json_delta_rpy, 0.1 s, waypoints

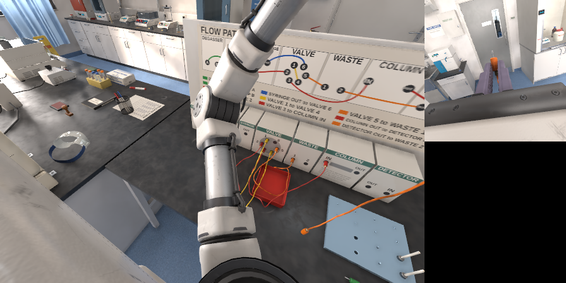R 521 -192 758, -16 -99 -3, -99 16 0, 11. Base. Head 30 44. Camera 241 41 661, 62 36 -69, 50 -87 0

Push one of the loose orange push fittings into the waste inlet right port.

{"arm": {"position": {"x": -2.2, "y": 1.4, "z": -43.0}, "rotation": {"roll": 3.5, "pitch": -0.8, "yaw": 5.3}, "grip": 0.00}, "base": {"forward": 0.0, "left": -0.2, "turn_left": 0.0}, "head": {"pan": -0.2, "tilt": 0.0}}
